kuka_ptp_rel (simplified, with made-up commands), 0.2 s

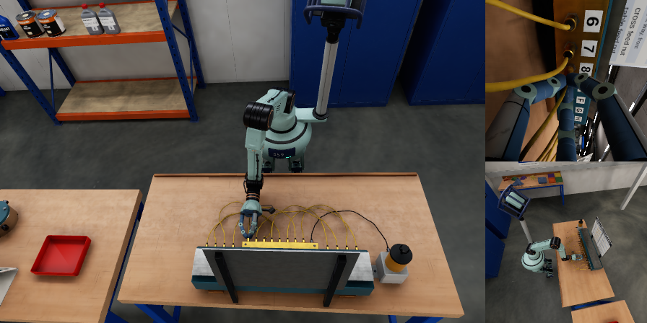R joints 18 46 120 -14 -75 33, 600 -146 59, 98 -8 -16, 10 -49 87, 0, tips 0 -8 147, 7 3 148, -8 5 148. Torso joints 280. Base. Camera 1204 -18 1310, -62 -11 -78, -6 99 -10

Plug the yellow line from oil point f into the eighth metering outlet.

PTP_REL {A1 -0.10, A2 0.20, A3 -0.67, A4 0.07, A5 0.47, A6 0.10}
GRIP(0.0)
SET_thumb({thumb_x 0.0, thumb_y 1.2, thumb_z -0.6})
SET_index({index_x -2.9, index_y -1.5, index_z -1.1})
SET_middle({middle_x 2.7, middle_y -1.8, middle_z -1.3})
